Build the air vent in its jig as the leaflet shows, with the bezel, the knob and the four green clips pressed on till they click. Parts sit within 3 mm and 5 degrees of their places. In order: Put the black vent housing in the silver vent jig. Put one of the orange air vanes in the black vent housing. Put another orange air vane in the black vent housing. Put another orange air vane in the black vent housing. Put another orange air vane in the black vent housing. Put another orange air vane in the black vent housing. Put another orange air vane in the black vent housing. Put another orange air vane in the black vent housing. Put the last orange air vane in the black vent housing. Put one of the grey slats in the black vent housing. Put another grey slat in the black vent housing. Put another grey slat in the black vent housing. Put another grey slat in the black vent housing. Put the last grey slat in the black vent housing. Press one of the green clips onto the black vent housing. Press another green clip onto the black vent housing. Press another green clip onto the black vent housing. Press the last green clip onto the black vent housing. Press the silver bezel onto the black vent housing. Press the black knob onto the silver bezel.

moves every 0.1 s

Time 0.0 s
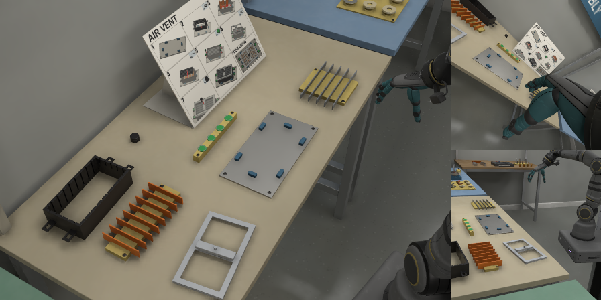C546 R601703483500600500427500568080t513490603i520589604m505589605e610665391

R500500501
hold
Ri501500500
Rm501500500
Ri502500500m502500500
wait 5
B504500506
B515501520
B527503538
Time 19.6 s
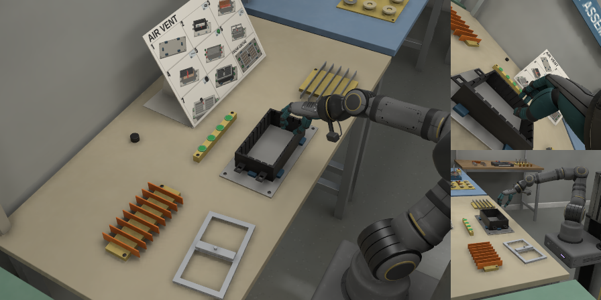C546 R543735502472594519418466546019t513523605i520555606m505555606e628685424

B512482500
B520470499
B526460499
B531454499
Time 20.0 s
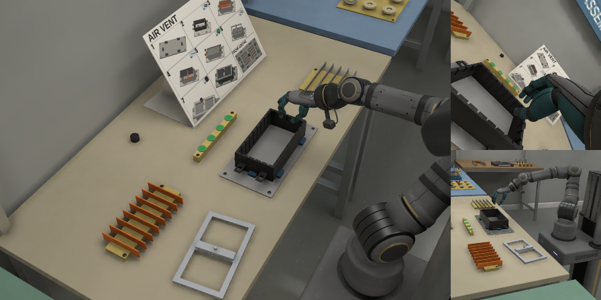C546 R542735516472594519418466546019t513523605i520555606m505555606e627685439

B532451499
B531453499
B528458499
B523466500
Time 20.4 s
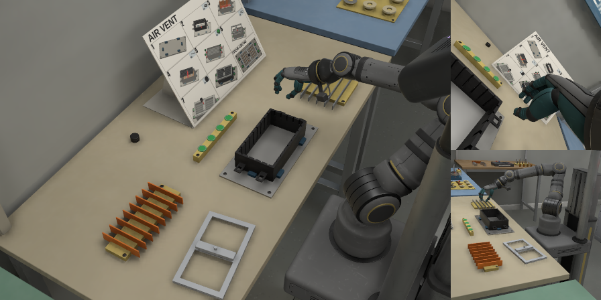C546 R541735541472594519418467546019t513523605i520555606m505555606e625685462

B516477500
R500499498 B507490500
hold
hold
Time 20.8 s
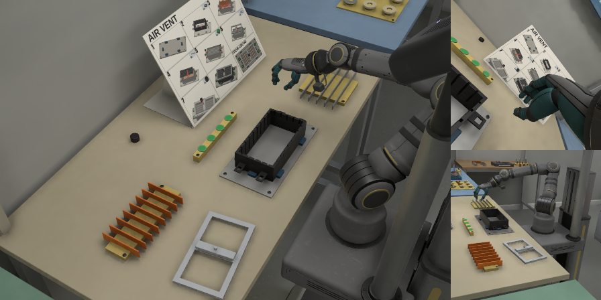C546 R540735548472594519418467546019t513523605i520555606m505555606e625685469

hold
hold
R494500494500498499500t500503499i500498499m500499499
R488501486500495499500t500507498i499496499m500497498
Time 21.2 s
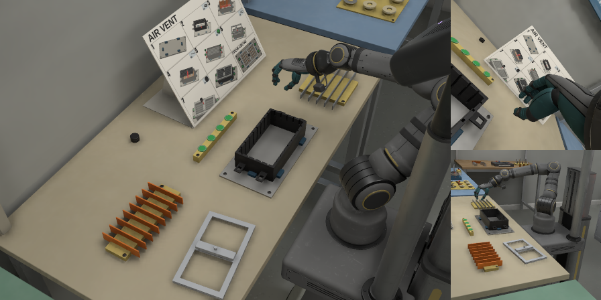C546 R540735547472594519418467546018t513523605i520555605m505555605e625685469

R477501474500490498500t500503500i500498500m501497500
R468502464501486497500t500502500m500499500
R460502455501483496500t500505499i500498500m500498500
R456503449501480495500t500501500i500499500m500499500
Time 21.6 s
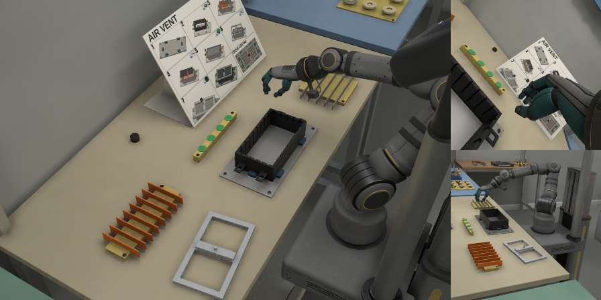C546 R531735537473595516412469535011t513528604i520552605m505552605e624684470

R454503445501479495500t500503499i499498499m500498499
R453503444501479495500t500497501i500500501m500500501
R452503444500479495500i500501501
R452503444500479495500
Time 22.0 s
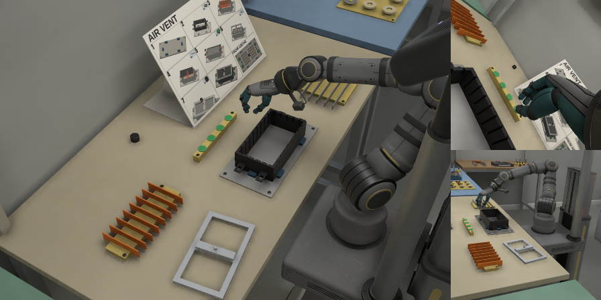C546 R517736520475596512404474514011t513528604i520552606m505551605e619682474

R452503443501478495500
R452503443501478495500
R452503443501478495500
R452502444500479495500
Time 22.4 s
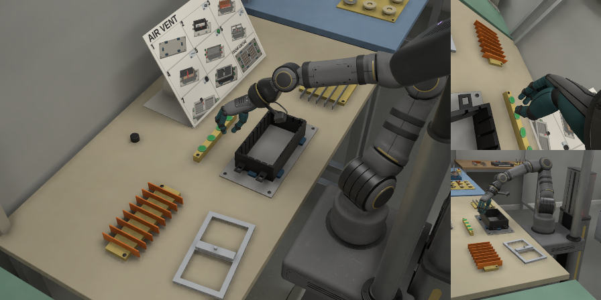C546 R501737502479598507403480490012t513527605i520552606m505551606e608678480

R452502444500479495500
R452502444501479495500e447492512
R452503443501479496500e444494509
R452502443501479496500
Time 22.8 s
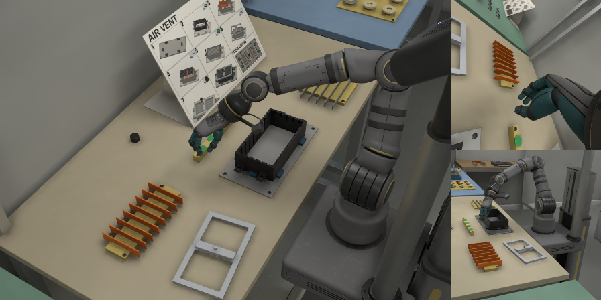C546 R488738486484599504406485470012t513527605i520552606m505551606e592676485

R452502443501479496500
R452502443501479496500
R452502443501478496500
R452502444501478496500
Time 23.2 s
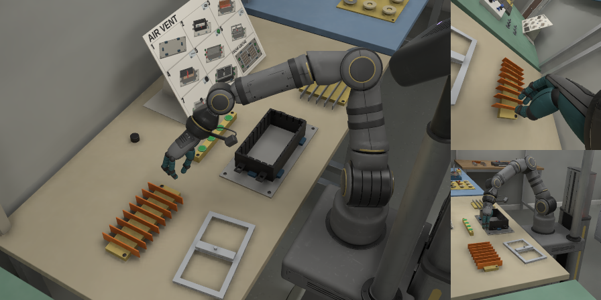C546 R472739468488599501414490449012t513527605i520552606m505551606e572677487

R451503444501479495500
R451503443501479495500
R451504443501479495500
R452505443501479496500
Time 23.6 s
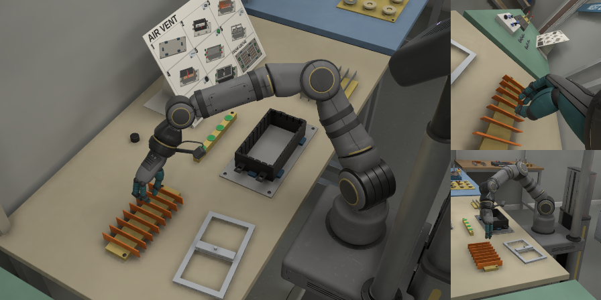C546 R455739448494600499431496428012t513527605i520552606m505551606e550685485

R454508446501480496500
R458514450501482496500
R469523462501486497500
R481531476501491498500
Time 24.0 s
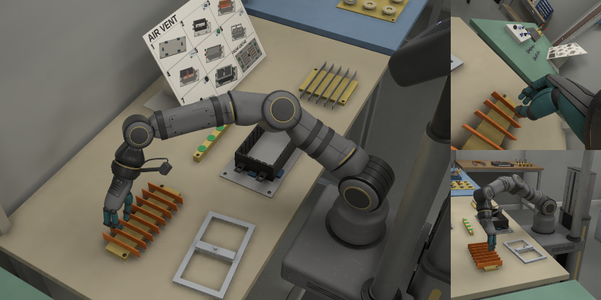C546 R441743432500600500447500415012t513527605i520552606m505551606e529699473

R491530489
R497524496
R499515499
hold
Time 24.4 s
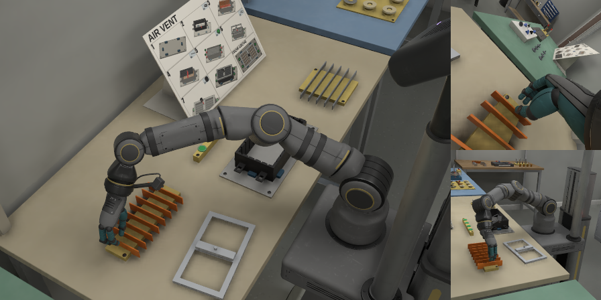C546 R439751429501600500450501413012t513527605i520552606m505551606e525704471

hold
hold
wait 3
R501499501
R502499502
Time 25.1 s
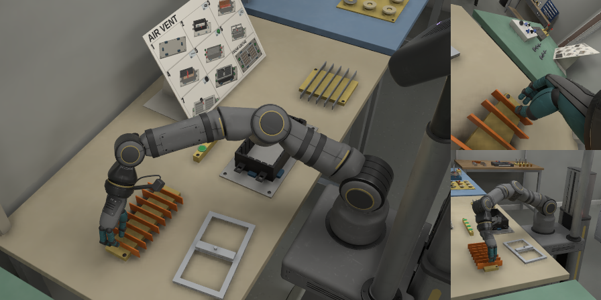C546 R439752429500600500450500413012t513527605i520552606m505551606e525704471

hold
hold
hold
R501505503
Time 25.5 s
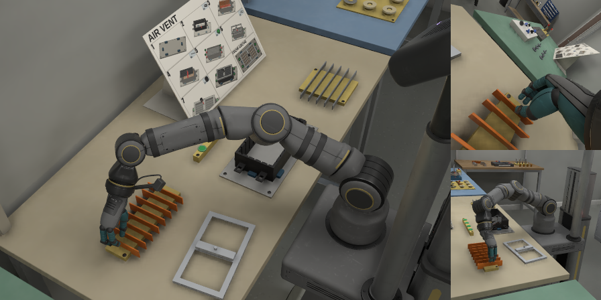C546 R439752429500600500450500413012t513527605i520552606m505551606e526704472

R502510504
R502514504
R502514503499500501500
R501510502
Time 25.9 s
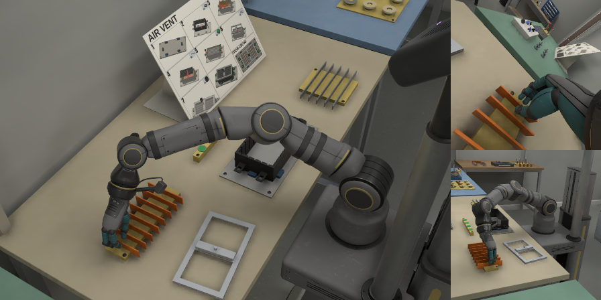C546 R439755430500600500450500413012t513527605i520552606m505551606e526704473

hold
R500502501500500500500
hold
Rt500503500i500496500m500496500
